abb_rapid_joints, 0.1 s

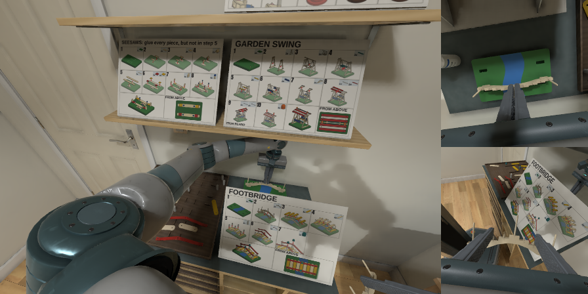R joints 39 61 -44 141 -88 65 -23, 385 -129 262, -1 71 -71, 100 1 0, 99. L joints 63 30 -64 71 -115 93 -116, 713 261 99, -1 0 -100, -49 87 1, 3. Torso joints 825. Base. Head 42 36. Camera 121 58 746, 60 54 -59, 67 -74 0
T_ROB_R: MoveAbsJ [39.2,60.5,-43.7,141.0,-88.2,64.9,-23.1], vmax, fine, tool0;
T_ROB_R: g_MoveTo 98.6;
T_ROB_L: MoveAbsJ [62.9,30.3,-63.9,71.3,-115.3,93.2,-115.7], vmax, fine, tool0;
T_ROB_L: g_MoveTo 2.7;
Set_torso [825.2];
Set_base [0.0,0.0,0.0];
Set_head [41.9,36.0];

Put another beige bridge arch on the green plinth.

T_ROB_R: g_MoveTo 94.1;
T_ROB_L: MoveAbsJ [63.0,30.0,-63.9,70.9,-115.4,93.0,-115.8], vmax, fine, tool0;
T_ROB_L: g_MoveTo 0.3;
Set_base [0.1,-0.1,0.0];
